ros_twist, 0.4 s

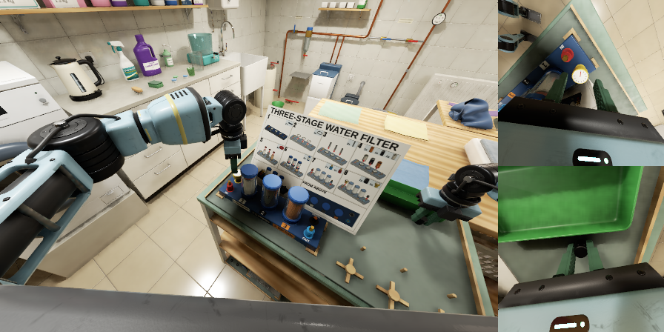R 445 -549 881, 0 0 -100, -40 -92 0, 22. L 566 78 985, 0 0 -100, 99 14 0, 49. Base. Head 3 45. Camera 152 4 1392, 71 4 -71, 5 -100 0

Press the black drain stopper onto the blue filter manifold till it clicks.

right_twist: {linear: {x: -0.043, y: 0.060, z: 0.061}, angular: {x: 0.00, y: 0.00, z: 0.30}}
right_gripper: {position: 0.013}
left_twist: {linear: {x: 0.000, y: 0.000, z: 0.000}, angular: {x: 0.00, y: 0.00, z: 0.00}}
left_gripper: {position: 0.049}
cmd_vel: {linear: {x: 0.000, y: 0.000}, angular: {z: 0.000}}
head: {pan: 0.00, tilt: 0.00}
